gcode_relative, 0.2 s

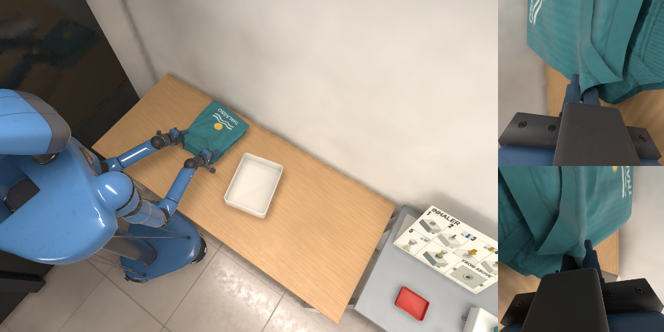R 597 -103 862, 81 2 -59, 59 1 81, 11. L 575 133 865, 81 2 -58, -58 -1 -81, 8. Base. Camera 122 -761 2388, 32 27 -91, 64 -76 0

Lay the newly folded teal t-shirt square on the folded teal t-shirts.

T1 G91 G1 X-4.5 Y0.0 Z-1.5 A-0.5 B-0.2 C0.5 S5.0
T2 G91 G1 X-3.4 Y-1.0 Z-1.8 A0.0 B-0.1 C-0.2 S0.5
